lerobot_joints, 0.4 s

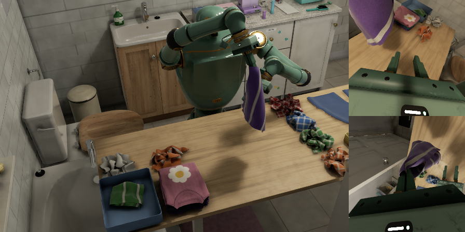R joints 147 7 -97 54 145 -101 145, 597 -11 489, 49 23 -84, -75 -39 -54, 2. L joints 64 38 -40 133 94 -85 37, 463 42 225, 36 -74 -56, -90 -44 0, 36. Torso joints 239. Base. Camera 1736 -584 1243, -77 16 -62, 26 96 -7
{"right_j1.pos": 146.8, "right_j2.pos": 6.9, "right_j3.pos": -97.2, "right_j4.pos": 54.5, "right_j5.pos": 145.4, "right_j6.pos": -101.5, "right_j7.pos": 145.1, "right_grip.pos": 2, "left_j1.pos": 63.9, "left_j2.pos": 38.2, "left_j3.pos": -39.7, "left_j4.pos": 132.7, "left_j5.pos": 93.7, "left_j6.pos": -85.3, "left_j7.pos": 37.2, "left_grip.pos": 33, "t1.pos": 238.6, "forward.pos": 0.0, "left.pos": 0.0, "turn_left.pos": 0.0}

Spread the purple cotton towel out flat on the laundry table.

{"right_j1.pos": 147.6, "right_j2.pos": 5.3, "right_j3.pos": -99.7, "right_j4.pos": 52.3, "right_j5.pos": 147.8, "right_j6.pos": -98.5, "right_j7.pos": 159.6, "right_grip.pos": 3, "left_j1.pos": 63.9, "left_j2.pos": 38.2, "left_j3.pos": -39.7, "left_j4.pos": 132.7, "left_j5.pos": 93.7, "left_j6.pos": -85.3, "left_j7.pos": 37.2, "left_grip.pos": 33, "t1.pos": 238.6, "forward.pos": 0.1, "left.pos": 0.0, "turn_left.pos": 0.0}
